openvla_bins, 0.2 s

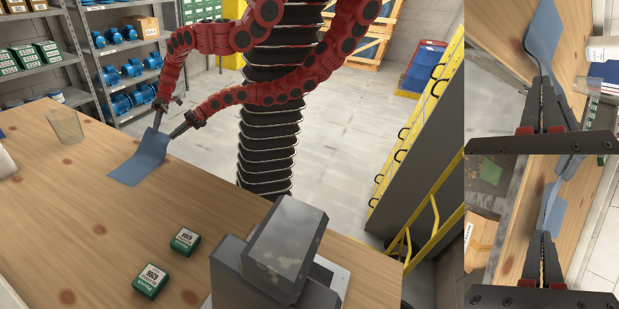R -349 -113 1106, -16 95 -25, -9 -27 -96, 3. L -259 -81 1061, -80 58 15, -52 -55 -65, 3. Camera 1583, 2 -79 -62

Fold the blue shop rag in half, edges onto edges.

128 128 128 128 128 128 12 128 128 128 127 128 128 10
